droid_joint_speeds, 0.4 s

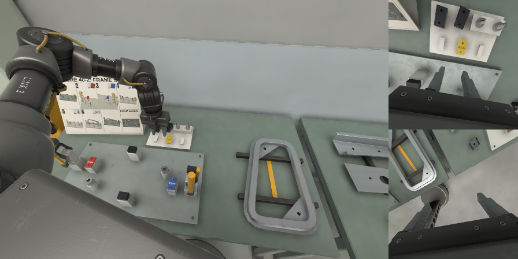R joints -6 128 10 130 -65 30 143, 344 -456 401, 0 0 -100, 0 -100 0, 110. L joints 95 45 -120 100 -63 -1 -23, 501 354 132, 0 0 -100, 21 -98 0, 40. Torso joints 827. Base. Head 22 50. Camera 122 29 718, 60 24 -77, 38 -93 0

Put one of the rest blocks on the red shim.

[-0.01, 0.00, 0.00, -0.01, 0.00, 0.00, 0.00, 0.00, -0.05, -0.16, -0.08, -1.00, 0.05, 0.46, -0.78, 0.64, 0.000, 0.000, 0.000, 0.000, 0.00, 0.00]
